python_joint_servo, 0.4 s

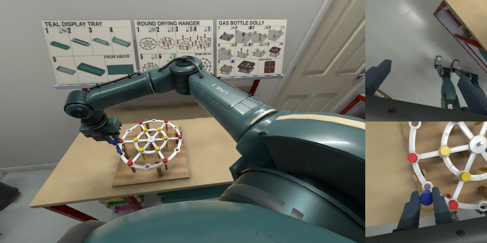R joints 96 10 -104 80 87 -81 101, 523 -23 1021, 18 -11 -98, -51 -86 0, 20. L joints -23 116 28 103 114 -87 24, 406 398 1162, 0 0 -100, 0 -100 0, 110. Torso joints 477. Base. Head -37 42. Camera 96 -51 1412, 59 -45 -67, -61 -79 0
right.servo_j([1.681, 0.181, -1.815, 1.394, 1.510, -1.407, 1.756])
right.gripper.move(0.020)
left.servo_j([-0.404, 2.032, 0.482, 1.798, 1.990, -1.510, 0.417])
left.gripper.move(0.110)
torso.move(0.477)
base.move(0.000, 0.000, 0.000)
head.move(-0.653, 0.728)

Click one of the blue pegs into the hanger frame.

right.servo_j([1.602, 0.169, -1.848, 1.368, 1.447, -1.350, 1.767])
right.gripper.move(0.000)
head.move(-0.652, 0.728)
